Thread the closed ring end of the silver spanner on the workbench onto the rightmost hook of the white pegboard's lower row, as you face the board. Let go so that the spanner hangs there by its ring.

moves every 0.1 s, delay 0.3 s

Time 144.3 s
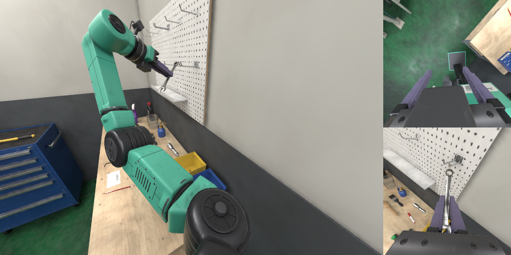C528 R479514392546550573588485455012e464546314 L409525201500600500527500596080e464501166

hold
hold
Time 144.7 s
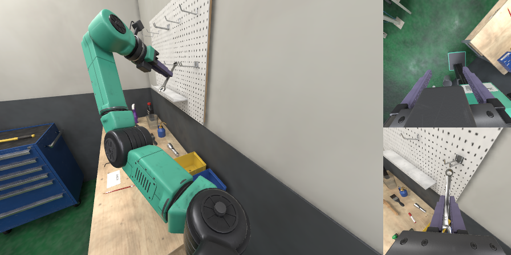C528 R479514392546549574588485455012e465547314 L409526201500600500527500596080e464501166

hold
hold
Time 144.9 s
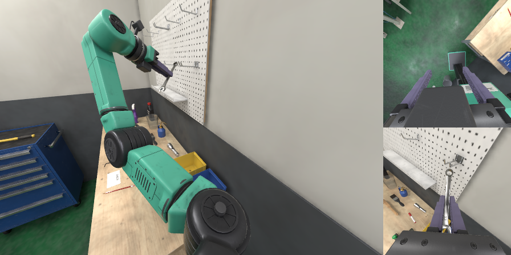C528 R479514391546549574588485455012e464547314 L409525201500600500527500596080e464501166

R502493505
R505486513500499501500
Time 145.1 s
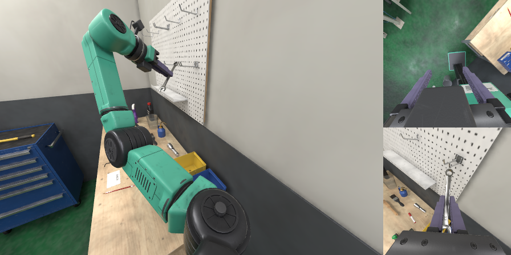C528 R479514391546550574588485455012e464546314 L409525201500600500527500596080e464501166

R508487517
R509492516
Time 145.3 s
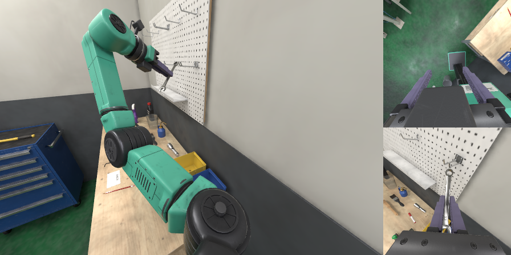C528 R479514392546549574588485455012e464546314 L409525201500600500527500596080e464501166

R507495512
R505497507
